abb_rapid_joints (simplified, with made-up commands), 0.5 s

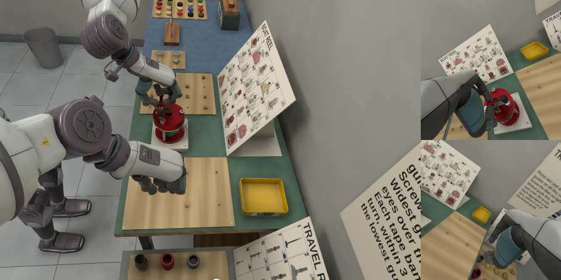R joints 109 68 -123 122 41 -52 76, 601 -315 190, 1 0 -100, 100 -1 1, 11, tips 22 36 153, 23 80 155, 9 55 92. L joints 84 31 -100 117 35 -89 104, 582 -1 144, -1 1 -100, -98 -21 1, 2, tips 24 -41 133, 27 -74 135, 9 -53 86. Torso joints 560. Base. Camera 643 -604 728, 11 62 -78, 99 -7 8
T_ROB_R: MoveAbsJ [109.1,68.0,-123.2,121.6,41.0,-51.7,75.7], v10, fine, tool0;
T_ROB_R: g_MoveTo 11.3;
T_ROB_R: Set_thumb [21.6,35.7,152.9];
T_ROB_R: Set_index [23.1,79.9,154.8];
T_ROB_R: Set_middle [8.9,54.8,92.5];
T_ROB_L: MoveAbsJ [84.4,30.8,-100.1,117.2,34.8,-89.4,104.4], v10, fine, tool0;
T_ROB_L: g_MoveTo 1.8;
T_ROB_L: Set_thumb [23.9,-41.3,132.6];
T_ROB_L: Set_index [26.9,-73.7,135.5];
T_ROB_L: Set_middle [8.8,-53.3,85.8];
Set_torso [559.5];
Set_base [0.0,0.0,0.0];

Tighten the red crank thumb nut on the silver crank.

T_ROB_R: MoveAbsJ [109.1,68.1,-123.2,121.5,41.0,-51.6,75.7], v10, fine, tool0;
T_ROB_R: g_MoveTo 11.4;
T_ROB_R: Set_thumb [20.9,35.3,153.0];
T_ROB_R: Set_index [23.0,79.8,154.8];
T_ROB_R: Set_middle [8.8,55.3,92.0];
T_ROB_L: MoveAbsJ [93.2,39.2,-109.2,115.5,44.3,-46.3,55.8], v80, fine, tool0;
T_ROB_L: g_MoveTo 0.0;
T_ROB_L: Set_thumb [25.3,-45.2,130.6];
T_ROB_L: Set_index [27.7,-67.7,132.6];
T_ROB_L: Set_middle [8.8,-54.4,79.1];
Set_base [0.0,-0.1,0.0];
